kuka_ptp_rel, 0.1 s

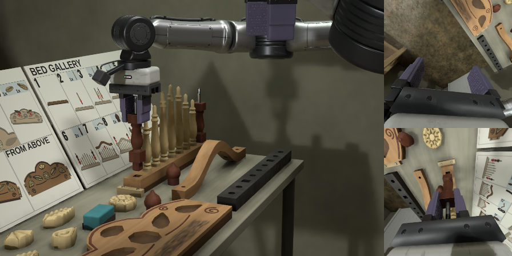R joints 82 52 -78 70 84 -95 -37, 611 -444 166, 0 0 -100, 81 -58 0, 26. L joints 96 2 -65 89 96 -115 90, 442 -77 364, 0 0 -100, 0 -100 0, 94. Torso joints 337. Base. Camera 729 793 419, -18 -96 -22, -98 19 -1

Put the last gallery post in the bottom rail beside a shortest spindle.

R: PTP_REL {A1 -0.17, A2 0.06, A3 0.00, A4 0.06, A5 -0.04, A6 0.16, A7 -0.01}
R: GRIP(0.0)
